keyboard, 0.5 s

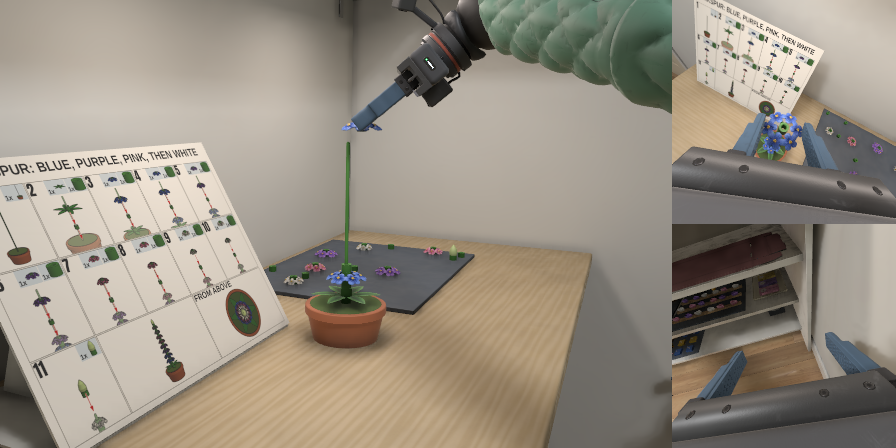R 702 517 1229, -74 54 40, 47 0 88, 110. L 38 17 868, -76 65 8, 10 0 100, 51. Base. Camera 1082, 0 18 98, 100 -1 0

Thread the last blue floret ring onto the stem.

L> a14 f15 w1 x3
